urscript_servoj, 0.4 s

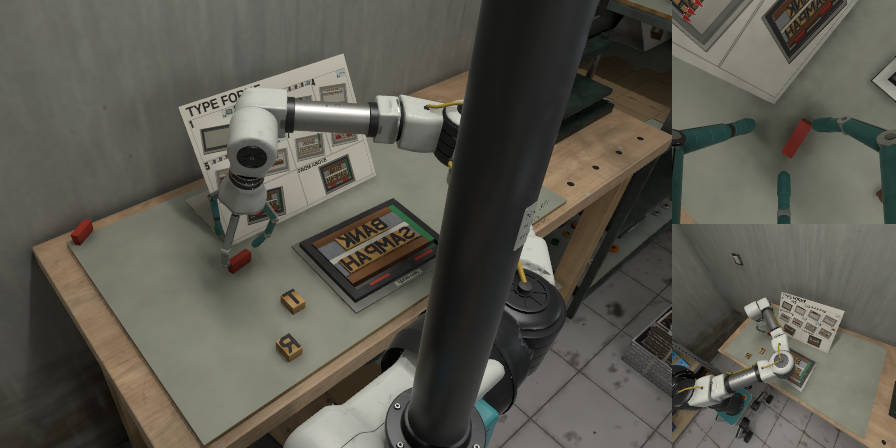R joints 95 48 -88 101 -99 83 45, 584 -162 68, 25 3 -97, -96 -13 -25, 72, tips 0 -42 199, 37 21 199, -37 21 199. Torso joints 325. Base. Camera -118 246 854, 53 -52 -67, -66 -75 5
servoj([1.6628, 0.8457, -1.5399, 1.7594, -1.7255, 1.4441, 0.7880])
rq_move(151)
set_thumb([0.000, -0.042, 0.199])
set_index([0.037, 0.021, 0.199])
set_middle([-0.037, 0.021, 0.199])
set_torso([0.325])
set_base([0.000, 0.000, 0.0000])

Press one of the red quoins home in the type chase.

servoj([1.6225, 0.8390, -1.5530, 1.7397, -1.7612, 1.4018, 0.7804])
set_middle([-0.037, 0.021, 0.200])
set_base([0.000, 0.000, 0.0001])
